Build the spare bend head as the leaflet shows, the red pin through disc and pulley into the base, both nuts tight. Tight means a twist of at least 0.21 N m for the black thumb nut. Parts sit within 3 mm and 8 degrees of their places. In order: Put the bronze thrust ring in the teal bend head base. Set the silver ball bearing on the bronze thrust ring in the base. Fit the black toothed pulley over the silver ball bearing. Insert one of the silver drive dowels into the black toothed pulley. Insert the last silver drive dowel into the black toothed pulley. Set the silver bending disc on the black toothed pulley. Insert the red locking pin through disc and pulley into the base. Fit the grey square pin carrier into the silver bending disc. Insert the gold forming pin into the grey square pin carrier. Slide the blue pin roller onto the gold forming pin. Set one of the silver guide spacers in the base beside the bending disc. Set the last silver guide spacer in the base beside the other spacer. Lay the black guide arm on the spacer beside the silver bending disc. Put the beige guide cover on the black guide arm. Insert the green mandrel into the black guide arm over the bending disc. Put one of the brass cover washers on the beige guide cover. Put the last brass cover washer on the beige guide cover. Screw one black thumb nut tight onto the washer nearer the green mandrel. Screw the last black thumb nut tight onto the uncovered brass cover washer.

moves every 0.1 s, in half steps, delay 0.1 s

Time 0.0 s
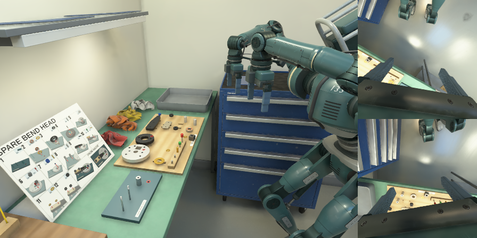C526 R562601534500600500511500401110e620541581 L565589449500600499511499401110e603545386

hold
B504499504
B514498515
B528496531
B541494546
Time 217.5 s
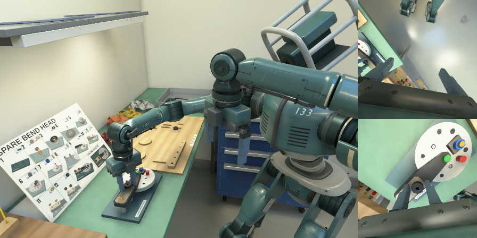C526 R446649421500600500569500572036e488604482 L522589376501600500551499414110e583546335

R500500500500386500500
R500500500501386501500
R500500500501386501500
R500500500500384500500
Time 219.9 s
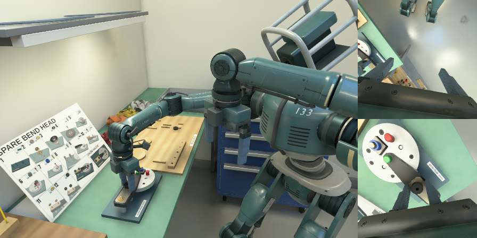C526 R446649421500600500569500428036e488598483 L522589376501600500551499414110e583546335

hold
hold
hold
R501500499500502500500
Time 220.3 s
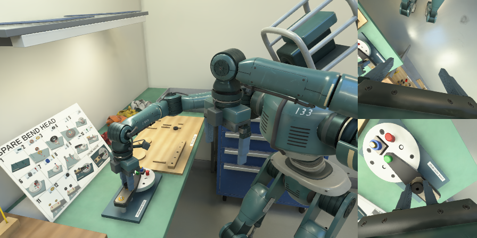C526 R446649421500600500569500428027e488598483 L522589376501600500551499414110e583546335

R501500499500536500500
R501500499500580500500
R501500499500608500500
R501500499499614499500
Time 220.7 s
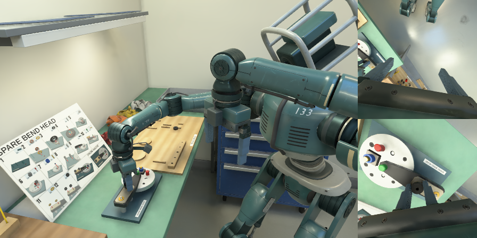C526 R446649421500600500538500408027e488598483 L522589376501600500551499414110e583546335

R501500499499616499500
R501500499499614499500
R500500500499614499500
R500500500499616499500
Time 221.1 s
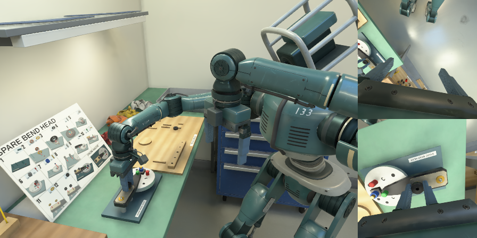C526 R446649421500600500458500409027e488599483 L522589376501600500551499414110e583546335

R500500500499616499500
R500500500499614499500
R500500500499614499500
R500500500499614499500
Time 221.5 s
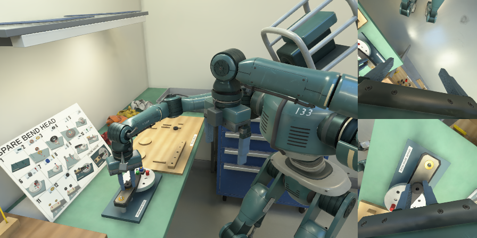C526 R446650421500600500405500469027e488600482 L522589376501600500551499414110e583546335

R501500501499616499500
R501500501499614499500
R503500500500614497500
R503500500500616497500
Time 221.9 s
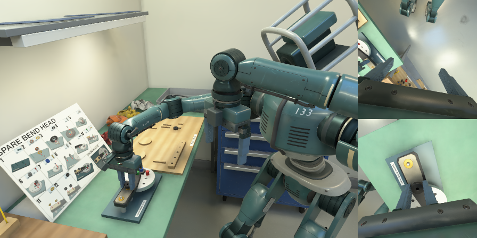C526 R445650421499600500412499548027e488601483 L522589376501600500551499414110e583546335

R503500500500616497500
R503500500499614499500
R503500500499614499500
R503500500497614497500
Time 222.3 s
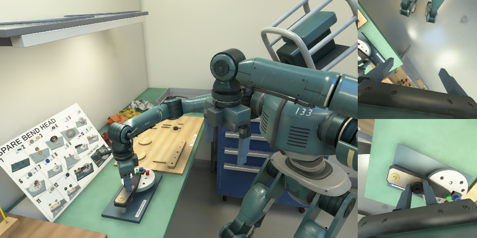C526 R445650421499600500476499597027e488602482 L522589376501600500551499414110e583546335

R503500500497614497500
R501500499499616499500
R501500499499614499500
R501500499499614499500
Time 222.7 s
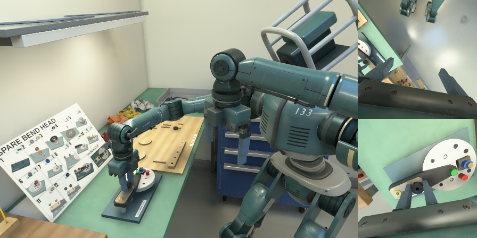C526 R445650421499600500555500583027e488603482 L522589376501600500551499414110e583546335

R501500499499614499500
R501500499499616499500e503516494
R501500499499616499500
R501500499499612499500
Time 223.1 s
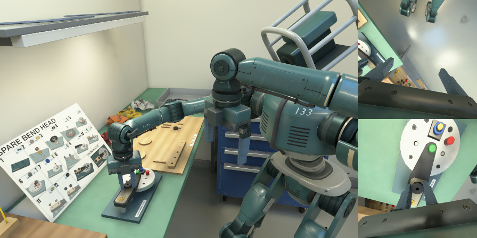C526 R446650421500600501599500516027e489605481 L522589376501600500551499414110e583546335

R501500499499576499500
R501500499499534499500
hold
hold
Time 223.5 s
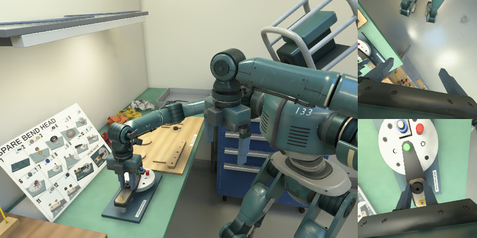C526 R446650421500600501596501472027e489607481 L522589376501600500551499414110e583546335

R500500497499500499510
R500500497499500499509
hold
hold
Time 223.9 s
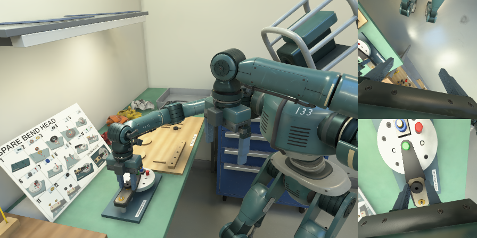C526 R446650420500600500596500472036e489607480 L522589376501600500551499414110e583546335

R500500503500498500500
R500500503500464500500
R500500500500420500500
R500500500500392503500
R500500500500386503500
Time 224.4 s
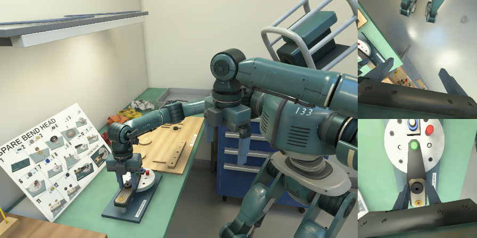C526 R446650421500600500600500498036e489606481 L522589376501600500551499414110e583546335

R500500500501386501500
R500500500500386500500
R500500500500384500500
R500500500501386501500
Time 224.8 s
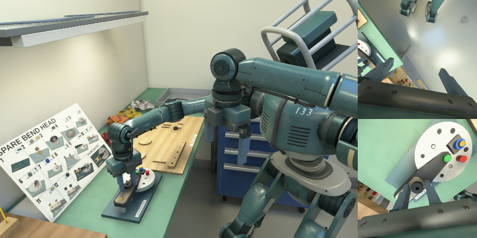C526 R446650421500600500569500572036e489604482 L522589376501600500551499414110e583546335

R500500500501386501500
R500500500500386500500
R499500501500384500500
R500500500499386501500
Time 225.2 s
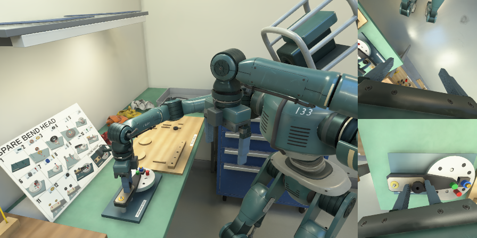C526 R446650421500600500494500600036e488603482 L522589376501600500551499414110e583546335

R500500500499386501500
R500500500500386503500
R500500500501384501500
R500500500501384501500
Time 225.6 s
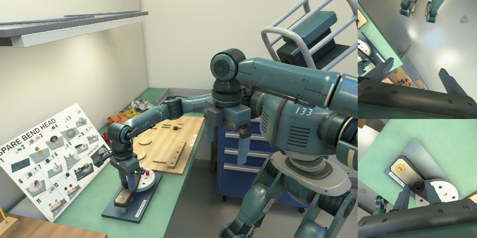C526 R446650421500600500423500564036e488601482 L522589376501600500551499414110e583546335

R500500500500386500500
R500500500500386500500
R500500500500386500500
R501500499500386500500
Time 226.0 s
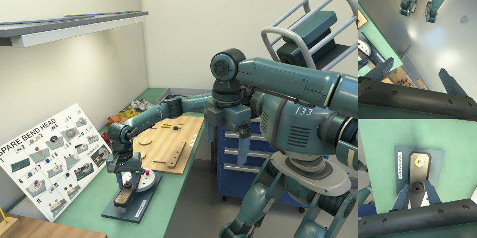C526 R446650421500600500401500487036e488600482 L522589376501600500551499414110e583546335

R500500500500384500500
R500500500500384503500
R500500500500386503500
R500500500500386500500
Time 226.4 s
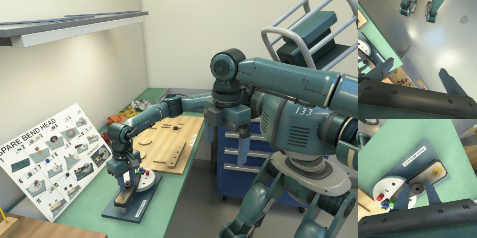C526 R446650421500600500443500418036e488599483 L522589376501600500551499414110e583546335

R500500500500386500500
R500500500500386500500
R500500500501386501500
R500500500501388501500
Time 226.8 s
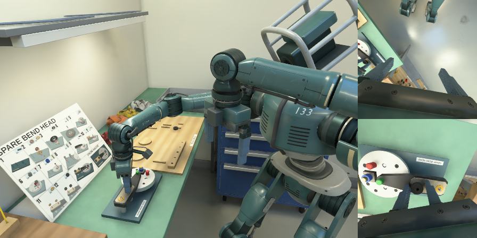C526 R446650421500600500520500402036e488598483 L522589376501600500551499414110e583546335

R500500500500422500500
R500500500500466500500
hold
R500500500500500500464
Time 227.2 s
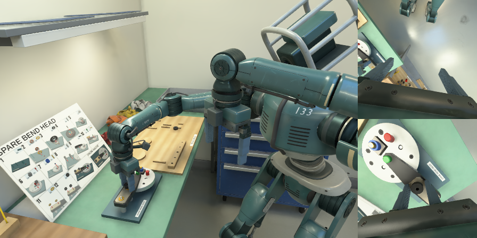C526 R446650421500600500569500427036e488598483 L522589376501600500551499414110e583546335

R500500500500500500500
hold
hold
hold
hold
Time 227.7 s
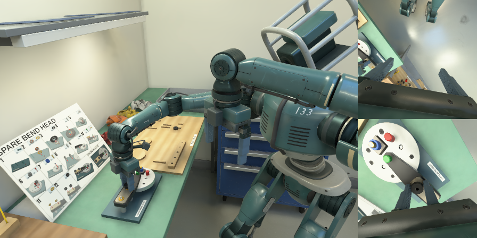C526 R445650421500600500569500428027e488598483 L522589376501600500551499414110e583546335

hold
hold
R501500499500504500500
R501500499500536500500
R501500499500580500500
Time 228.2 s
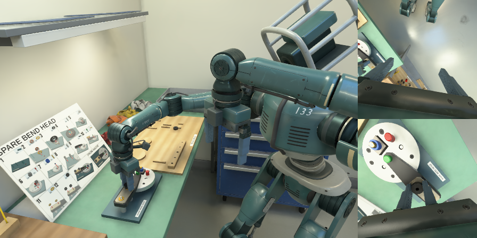C526 R446650421500600500568500427025e488598483 L522589376501600500551499414110e583546335

R501500499499606499500
R501500499499614499500
R501500499499616499500
R501500499499616499500
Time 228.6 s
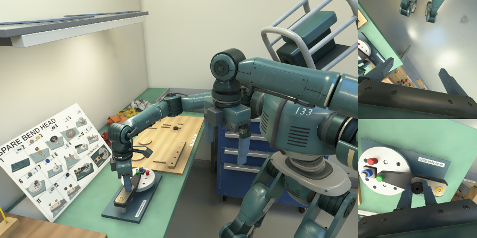C526 R446650421500600500508500400025e488598483 L522589376501600500551499414110e583546335

R501500499499614499500
R501500499499614499500
R501500499499614499500
R501500499499616499500
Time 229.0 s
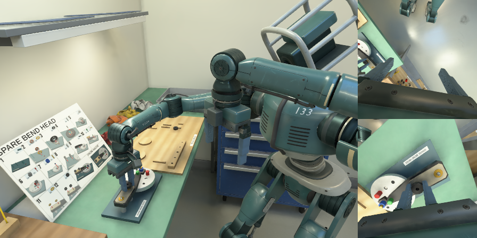C526 R446650421500600501433500426025e488599482 L522589376501600500551499414110e583546335

R501500499497614500500
R501500499497614500500
R501500499497616500500
R501500499499616499500
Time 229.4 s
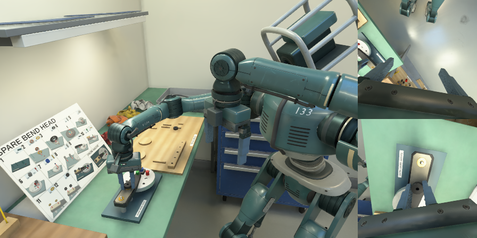C526 R445650421500600501400500499025e488600482 L522589376501600500551499414110e583546335

R503500500499616499500
R503500500499614499500
R503500500499614499500
R501500499499614499500
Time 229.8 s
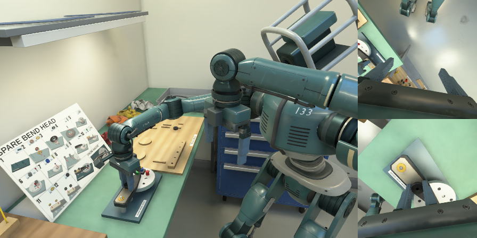C526 R445650421499600501432499573025e488601482 L522589376501600500551499414110e583546335

R501500499499616499500
R501500499496616498500
R501500499496614498500
R501500499499614499500
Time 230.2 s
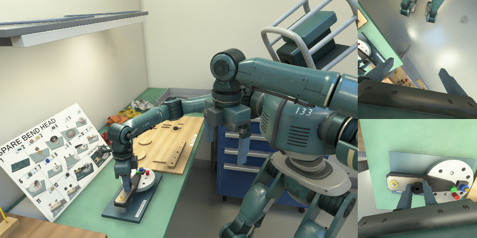C526 R445650421499600501507499600025e488603482 L522589376501600500551499414110e583546335

R501500499499614499500
R501500499499616499500
R501500499499616499500
R501500499497616500500
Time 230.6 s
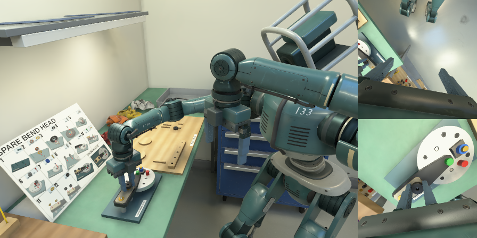C526 R445650421500600501578500563025e488604481 L522589376501600500551499414110e583546335

R501500499497614500500
R501500499497612500500
R501500499497578500500
R501498499499534499500
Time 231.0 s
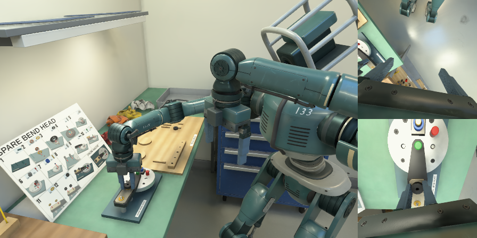C526 R446650421500600501599501486025e489606481 L522589376501600500551499414110e583546335

hold
hold
R501498499499500499511
hold
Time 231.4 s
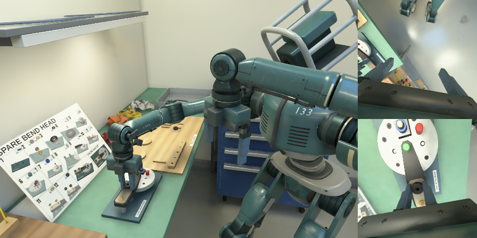C526 R446650421500600501596501471025e489606481 L522589376501600500551499414110e583546335

R500500500
R499502501500498500500
R499500501500496500500
R500500500500464500500
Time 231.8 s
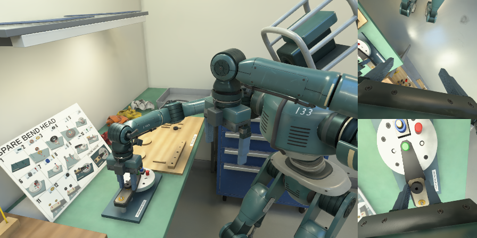C526 R446650421500600500596500472036e489606481 L522589376501600500551499414110e583546335

R500500500500422500500
R500500500501394501500
R499500501501388501500
R500500500500388500500
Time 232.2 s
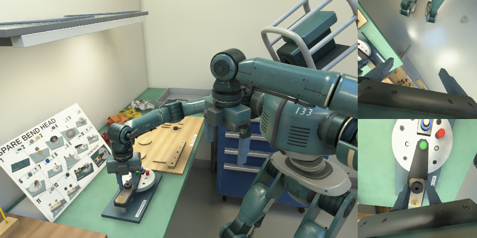C526 R446650421500600500598500518036e489605481 L522589376501600500551499414110e583546335

R500500500499388501500
R500500500499388501500
R500500500501388501500
R500500500501388501500
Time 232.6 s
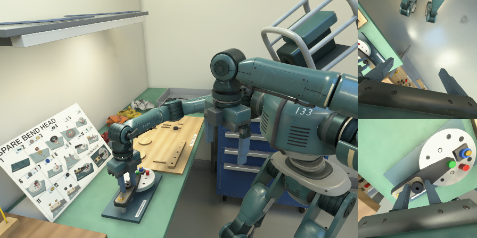C526 R446650421500600500555500583036e488604482 L522589376501600500551499414110e583546335

R500500500500388500500
R499500501500388500500
R500500500500388503500
R500500500500388503500
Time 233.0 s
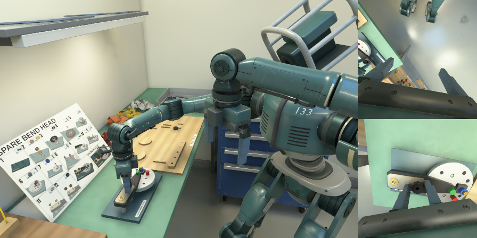C526 R446650421500600500478500598036e488602482 L522589376501600500551499414110e583546335

R500500500500388500500
R500500500500388500500
R501500499500388500500
R500500500501388501500
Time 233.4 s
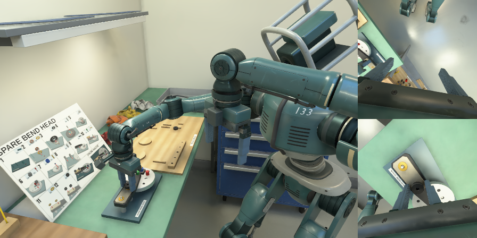C526 R446650421500600500414500552036e488601482 L522589376501600500551499414110e583546335

R500500500501388501500
R500500500500388500500
R500500500500388500500
R500500500500388500500
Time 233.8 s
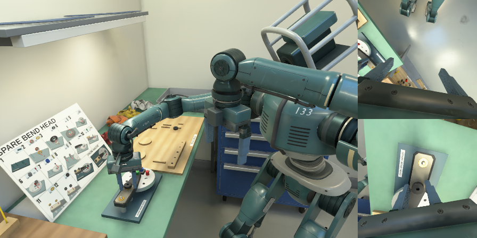C526 R446650421500600500403500474036e488600482 L522589376501600500551499414110e583546335

R500500500500388500500
R500500500500388500500
R500500500499388501500
R500500500499388501500
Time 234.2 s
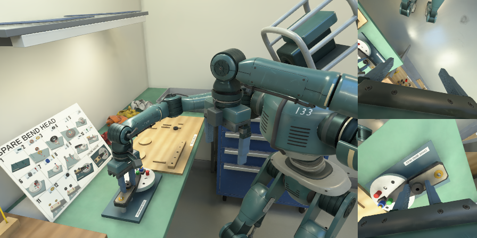C526 R446650421500600500451500413036e488599482 L522589376501600500551499414110e583546335

R500500500501390501500
R500500500501424501500
R500500500500466500500
hold
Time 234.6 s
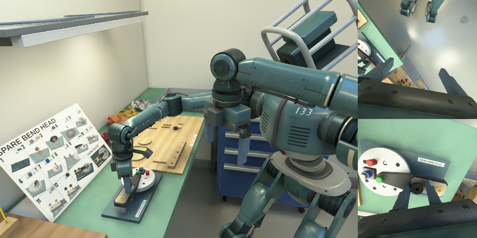C526 R446650421500600500521500402036e488598483 L522589376501600500551499414110e583546335

R500500500500500500464
hold
hold
hold
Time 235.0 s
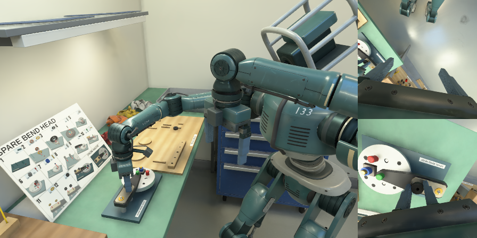C526 R446650421500600500524500403027e488598483 L522589376501600500551499414110e583546335

hold
hold
R501500499500544500500
R501500499500586500500
R501500499499604499500
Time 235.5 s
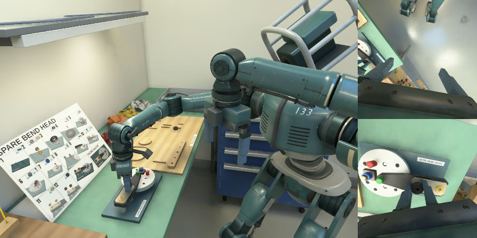C526 R446650421500600500504500400027e488598483 L522589376501600500551499414110e583546335

R500500500499606499500
R500500500499608499500
R500500500499606499500
R500500500499606499500
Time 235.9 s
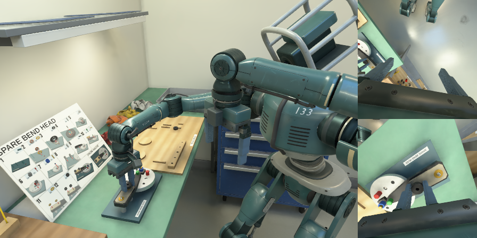C526 R446650421500600500434500425027e488599483 L522589376501600500551499414110e583546335

R500500500500606500500
R500500500500608500500
R501500501499608499500
R501500501499606499500
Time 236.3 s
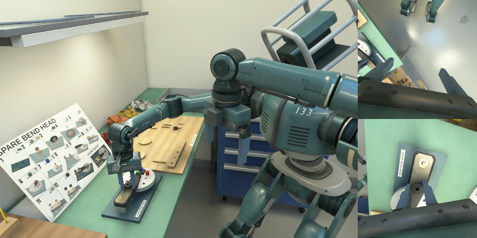C526 R445650421499600500400499492027e488600483 L522589376501600500551499414110e583546335

R501500501500606497500
R503500500500606497500
R503500500500608497500
R503500500499608499500
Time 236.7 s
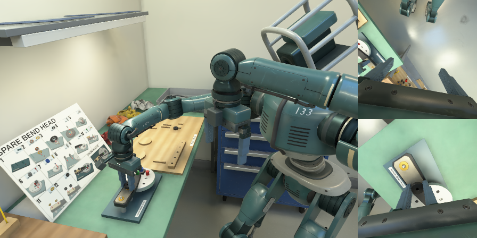C526 R445650421499600500422499563027e488601482 L522589376501600500551499414110e583546335

R503500500499604499500
R503500500499588499500
R503500500499570499500
R503500500499562499500
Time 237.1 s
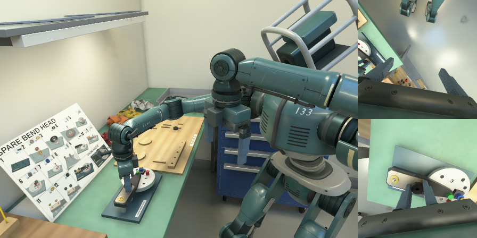C526 R445650421499600500479499598027e488602482 L522589376501600500551499414110e583546335

R503500500499560499500
R503500500499560499500
R501500499497560497500
R501500499497562497500
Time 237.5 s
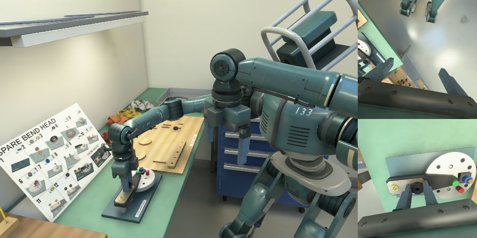C526 R445650421499600501522499598027e488603482 L522589376501600500551499414110e583546335

R501500499499560499500
R501500499500546500500
R500500500500484500500
hold
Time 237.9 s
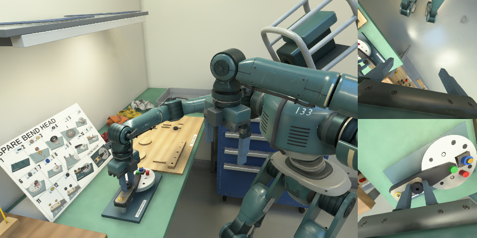C526 R445650421500600500553500585027e488603482 L522589376501600500551499414110e583546335

hold
hold
hold
R499500501500516500500
R499500501500528500500
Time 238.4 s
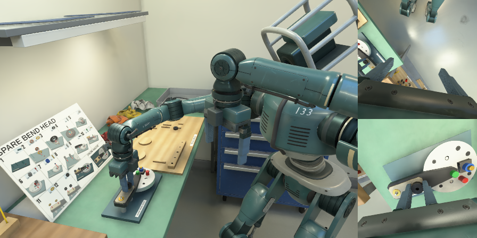C526 R446650421500600500541500591026e488603482 L522589376501600500551499414110e583546335

R499500501500524500500
R499500501500512500500
hold
hold
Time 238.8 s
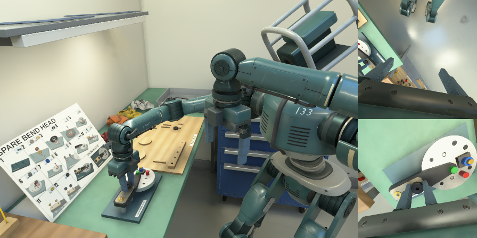C526 R446650421500600500551500586026e488603482 L522589376501600500551499414110e583546335

R499500501500504500510
hold
hold
hold
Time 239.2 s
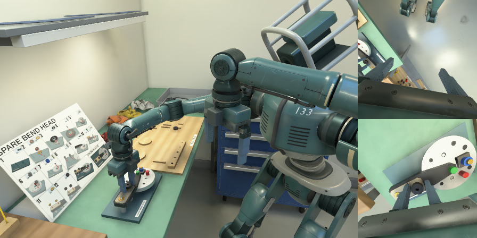C526 R445650421500600500553500585036e488603482 L522589376501600500551499414110e583546335

hold
hold
R501466499
R501434501500498500508
R506414521500494500500
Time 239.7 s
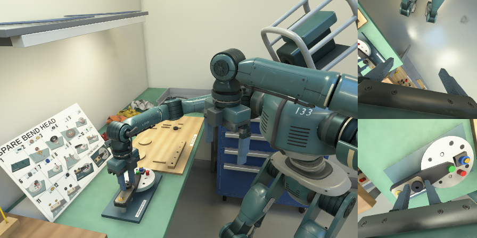C526 R445646421500600500553500585036e488602482 L522589376501600500551499414110e583546335

R516424549500488500500
R526456577500482500500
R531492597500474500500
R537514609501472499500
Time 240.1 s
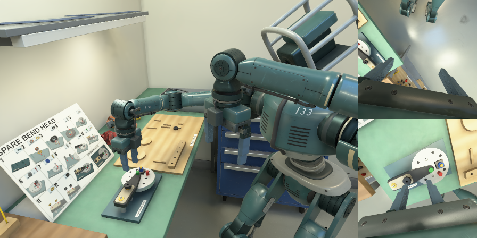C526 R450634432500600500544500590044e488597491 L522589376501600500551499414110e583546335

R537518609500472500500
R538520607501472499500
R537520609501470499500
R537518609501470499500
